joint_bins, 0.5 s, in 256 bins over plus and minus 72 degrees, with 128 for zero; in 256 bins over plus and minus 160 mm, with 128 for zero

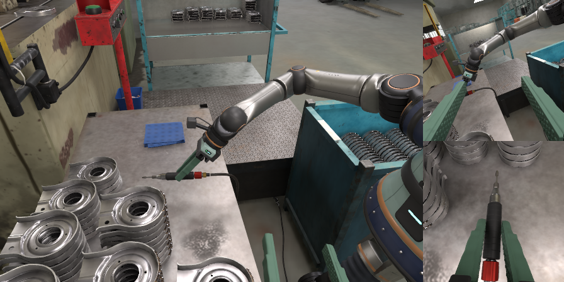R joints 69 62 -77 99 -130 54 60, 588 -328 882, 66 0 -75, -17 -98 -14, 22. L joints 43 27 -14 90 121 -89 114, 435 85 1087, -20 -98 -7, -96 21 -20, 80. Torso joints 305. Camera 596 308 1456, -13 -80 -59, -99 16 0

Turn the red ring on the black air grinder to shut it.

129 139 132 134 153 119 110 1 127 125 126 141 119 136 123 114 128
